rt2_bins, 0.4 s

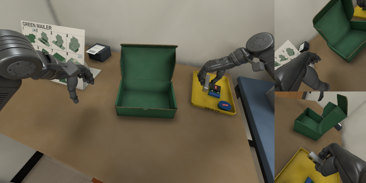R 593 -329 868, 0 0 -100, 33 94 0, 15, tips 16 31 124, 21 61 126, 5 60 125, -13 58 123, -28 57 110. L 473 196 943, 0 0 -100, -97 26 0, 83, tips 15 2 124, 21 -96 125, 4 -96 125, -12 -97 121, -28 -97 106. Base. Head 0 37. Camera 164 -1 1262, 69 0 -73, 0 -100 0

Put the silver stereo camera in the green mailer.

0 128 129 128 128 128 128 255 128 128 128 128 128 128 128 128 128 128 128 128 128 128 128 128 128 128 128 128 128 34 128 128 128 128 128 128 128 128 128 128 128 128 128 128 128 128 128 128 128 128
